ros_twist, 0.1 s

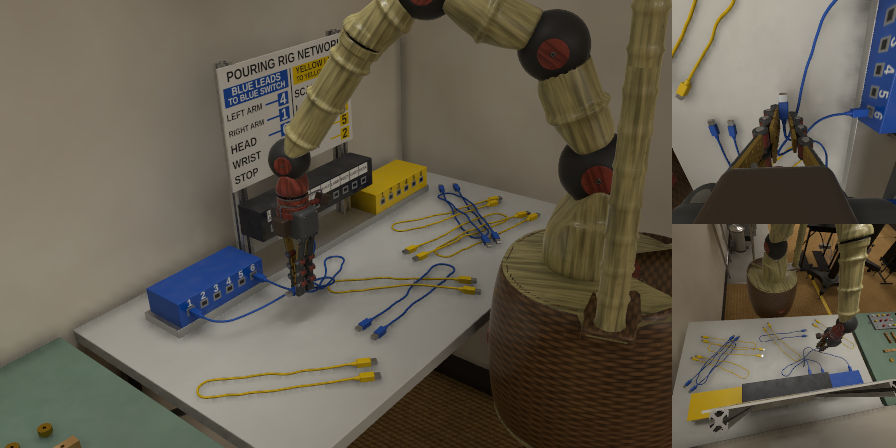R 589 91 91, 0 0 -100, 96 -29 0, 14. Base. Camera -66 1212 864, 40 -80 -44, -90 -42 -6

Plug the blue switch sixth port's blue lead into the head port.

twist: {linear: {x: -0.028, y: -0.058, z: 0.045}, angular: {x: 0.01, y: -0.01, z: -0.66}}
gripper: {position: 0.008}
cmd_vel: {linear: {x: 0.000, y: 0.000}, angular: {z: 0.00}}
